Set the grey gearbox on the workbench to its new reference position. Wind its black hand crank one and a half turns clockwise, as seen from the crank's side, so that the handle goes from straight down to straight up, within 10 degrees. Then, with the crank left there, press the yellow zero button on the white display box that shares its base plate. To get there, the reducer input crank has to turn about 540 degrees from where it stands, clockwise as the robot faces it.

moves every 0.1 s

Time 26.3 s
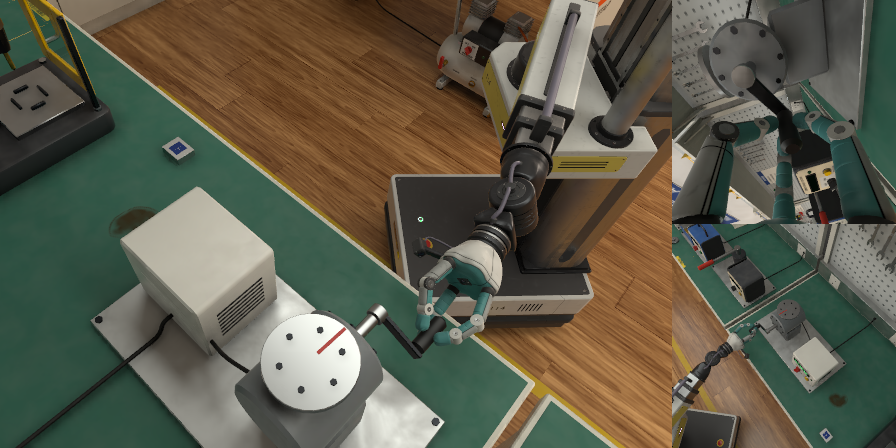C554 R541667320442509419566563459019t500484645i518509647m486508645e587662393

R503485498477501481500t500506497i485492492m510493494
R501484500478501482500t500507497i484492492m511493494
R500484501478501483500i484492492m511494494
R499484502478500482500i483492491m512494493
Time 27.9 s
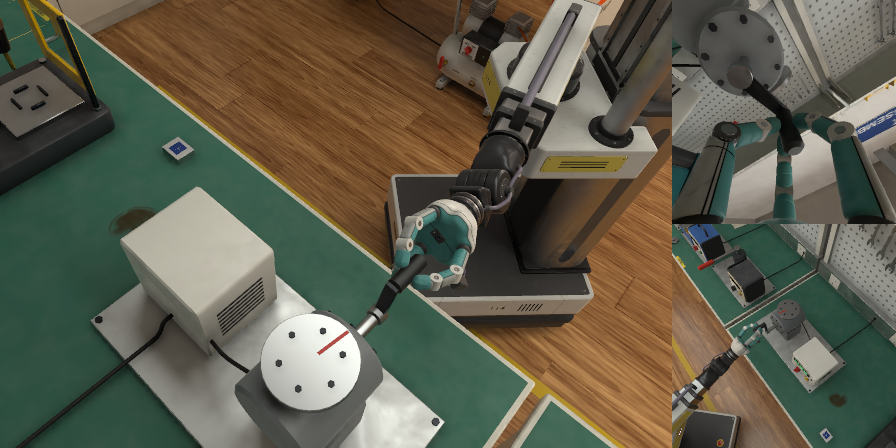C554 R529646331440474424542409497017t500487644i517510647m486509645e579662399

R480504519474494465500t500499500m507496496
R482509518474496464500t500499500i490495495
R483513516475497463500i491495496m507497497
R485517514476498462500t500501499i489494494m509497496
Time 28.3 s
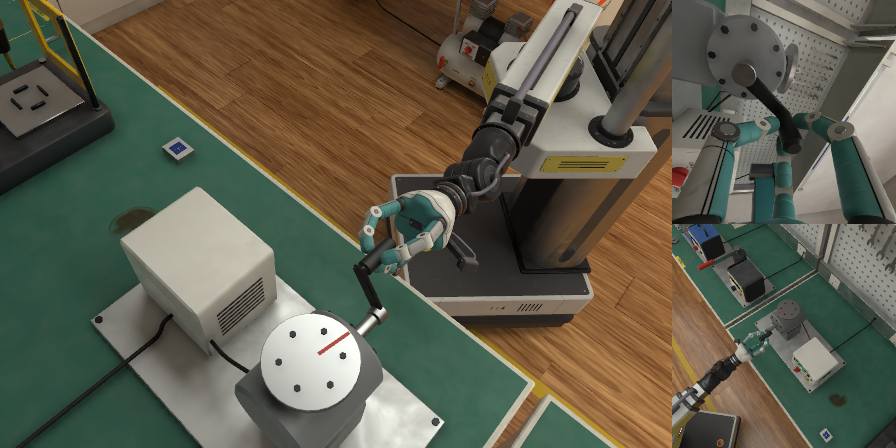C554 R521650338432481429491406534017t500486644i517510647m486508645e576662403

R488520511476499462500t500505498i486492492m510494495
R491522509477500463500i484491491m511494494
R494521506480500467500t500506497i483490491m513494493
R497518503484500473500i484491492m513495494
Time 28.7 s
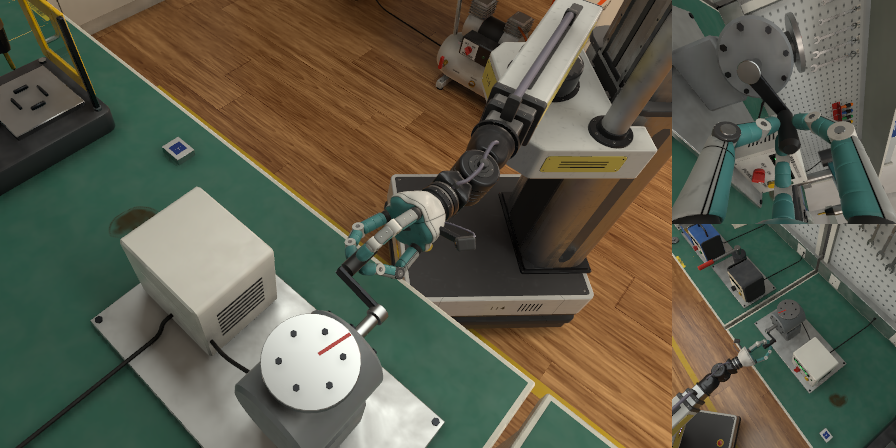C554 R517659342426495432449438560016t500486644i516509646m486506645e576662404

R499514501488500480500t500505497i485492492m513496494
R500509500493500487500t500505498i486492493
R501505500497500493500
Rm513497494
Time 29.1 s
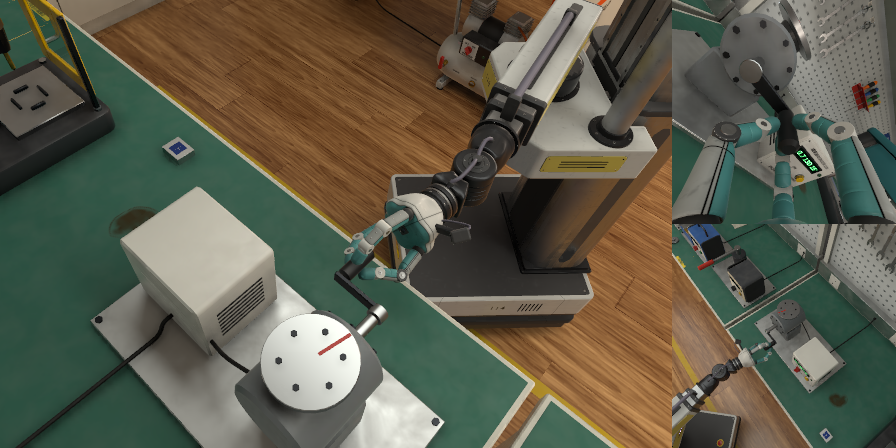C554 R517663342426501433440454565016t500486644i516510646m486506645e576662405

Rt500504498i487492494m512497495
Rt500503498i489492494m511498495
hold
R500502500499500497500t500509495i481488489m519494490
R501505499496500493500t500516491i473483481m527489482
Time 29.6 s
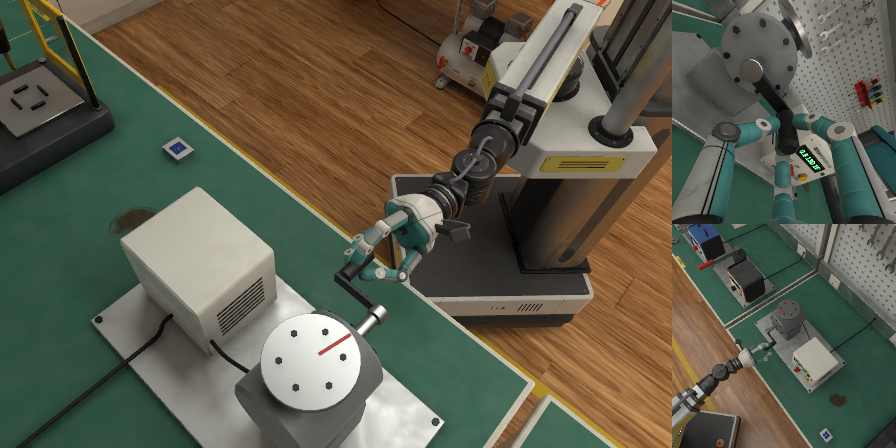C554 R517663342426502433438457566015t500487644i516510646m486506645e576662405

R502510498491500485500t500517490i471482479m528488480
R504516497485500476500m528489481
R507521494480500467500t500515491i472483480
R511523491477500462500i473483481m527490481
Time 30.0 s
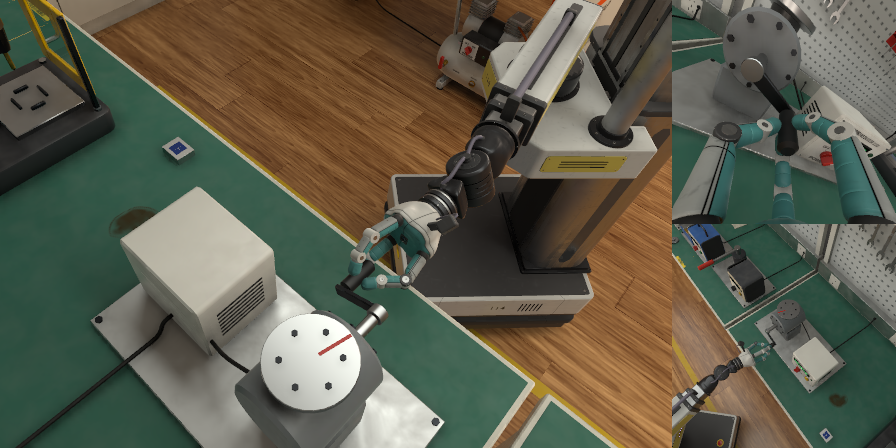C554 R519671340429514431430501572014t500488643i516510646m486506645e576662404

R514522487476500460500m528490481
R517519485475500459500
R520515482474499458500
R521510481474498458500i474482482m530490479
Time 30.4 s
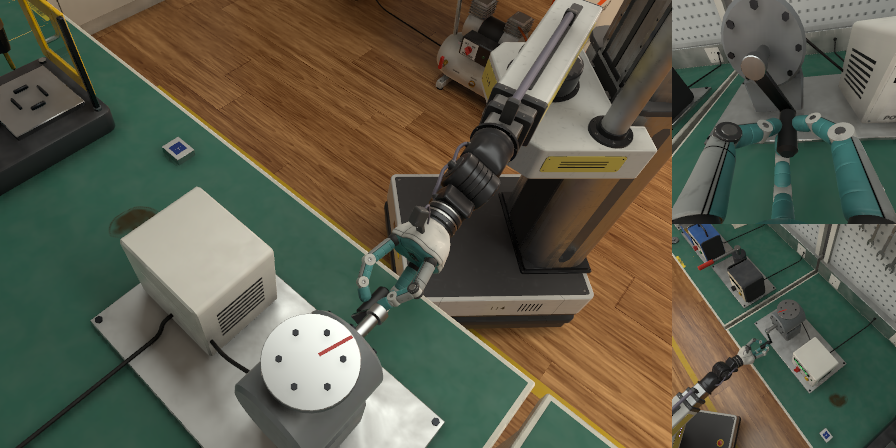C554 R526678334442526423451565559014t500489643i515511645m485506646e576662403

R522504480474498459500
R522499480474499459500t500513493i475481483m530491480
R521494482475499460500
R518489484475498461500t499511494i477480484m530492480
